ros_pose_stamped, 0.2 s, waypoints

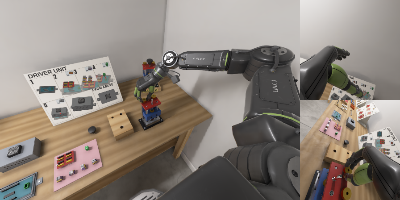R 466 -209 177, 3 11 -99, 23 97 12, 13, tips 14 31 125, 24 59 125, 6 61 126, -10 41 61, -22 40 55. L 398 192 608, 65 -64 -41, -76 -54 -37, 96, tips 15 12 123, 21 -106 124, 4 -106 125, -13 -107 122, -28 -104 102. Base. Head -29 45. Camera 94 -39 583, 62 -34 -71, -48 -88 0
right_pose: {position: {x: 0.4657, y: -0.2090, z: 0.1775}, orientation: {x: 0.118, y: 0.991, z: 0.057, w: 0.006}}
right_gripper: {position: 0.0133}
right_thumb: {thumb_x: 0.0138, thumb_y: 0.0314, thumb_z: 0.1249}
right_index: {index_x: 0.0239, index_y: 0.0589, index_z: 0.1253}
right_middle: {middle_x: 0.0062, middle_y: 0.0606, middle_z: 0.1256}
right_ring: {ring_x: -0.0097, ring_y: 0.0409, ring_z: 0.0609}
right_little: {little_x: -0.0219, little_y: 0.0402, little_z: 0.0553}
left_pose: {position: {x: 0.3983, y: 0.1925, z: 0.6077}, orientation: {x: 0.696, y: -0.472, z: 0.533, w: 0.096}}
left_gripper: {position: 0.0960}
left_thumb: {thumb_x: 0.0150, thumb_y: 0.0120, thumb_z: 0.1231}
left_index: {index_x: 0.0211, index_y: -0.1057, index_z: 0.1242}
left_middle: {middle_x: 0.0040, middle_y: -0.1062, middle_z: 0.1253}
left_ring: {ring_x: -0.0126, ring_y: -0.1069, ring_z: 0.1215}
left_little: {little_x: -0.0282, little_y: -0.1044, little_z: 0.1022}
base: {forward: 0.0000, left: 0.0000, turn_left: 0.000}
head: {pan: -0.500, tilt: 0.787}

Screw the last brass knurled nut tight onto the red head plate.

right_pose: {position: {x: 0.4652, y: -0.2089, z: 0.1764}, orientation: {x: 0.117, y: 0.991, z: 0.058, w: 0.007}}
right_gripper: {position: 0.0261}
right_thumb: {thumb_x: 0.0148, thumb_y: 0.0234, thumb_z: 0.1249}
right_index: {index_x: 0.0239, index_y: 0.0689, index_z: 0.1253}
right_middle: {middle_x: 0.0062, middle_y: 0.0696, middle_z: 0.1256}
right_ring: {ring_x: -0.0097, ring_y: 0.0411, ring_z: 0.0622}
right_little: {little_x: -0.0209, little_y: 0.0392, little_z: 0.0573}
left_pose: {position: {x: 0.3981, y: 0.1925, z: 0.6079}, orientation: {x: 0.696, y: -0.472, z: 0.533, w: 0.096}}
base: {forward: 0.0001, left: 0.0000, turn_left: 0.000}
